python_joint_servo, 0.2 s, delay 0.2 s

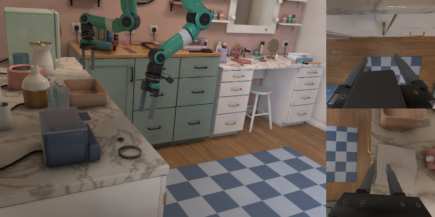R joints 47 -17 111 -160 106 -126, 148 -239 975, 10 38 -92, 99 -15 5, 32. L joints -4 -43 100 -1 -49 4, 34 199 875, 15 0 -99, 0 -100 0, 80. Torso joints 599. Base. Camera 602 1260 1349, -49 -80 -35, -86 50 7
right.servo_j([0.823, -0.296, 1.933, -2.785, 1.843, -2.193])
right.gripper.move(0.032)
left.servo_j([-0.062, -0.749, 1.748, -0.010, -0.848, 0.065])
left.gripper.move(0.080)
torso.move(0.599)
base.move(0.000, 0.000, 0.000)

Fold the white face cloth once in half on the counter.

right.servo_j([0.811, -0.293, 1.897, -2.791, 1.807, -2.198])
left.servo_j([-0.076, -0.749, 1.748, -0.014, -0.849, 0.082])
